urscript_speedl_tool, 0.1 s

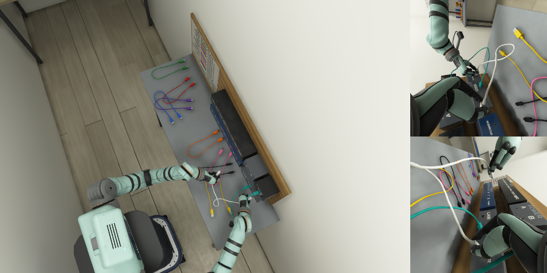R 249 1606 256, 45 86 26, -20 -18 96, 1, tips 6 27 105, 14 44 106, 5 38 53. L 91 1551 369, 49 71 51, -72 0 70, 2, tips 13 -29 104, 14 -48 106, 5 -38 53. Base. Camera 2576, 2 94 35, 100 -2 0

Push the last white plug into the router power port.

speedl(in_tool([-0.004, 0.003, 0.002, 0.06, 0.30, 0.26]), a=5) # right
rq_move(255) # right
set_thumb([0.000, 0.000, 0.000]) # right
set_index([0.000, 0.000, 0.000]) # right
set_middle([0.000, 0.000, 0.000]) # right
speedl(in_tool([0.000, 0.000, 0.000, 0.00, 0.00, 0.00]), a=5) # left
rq_move(255) # left
set_thumb([0.000, 0.000, 0.000]) # left
set_index([0.000, 0.000, 0.000]) # left
set_middle([0.000, 0.000, 0.000]) # left
set_base([0.000, 0.000, 0.00])
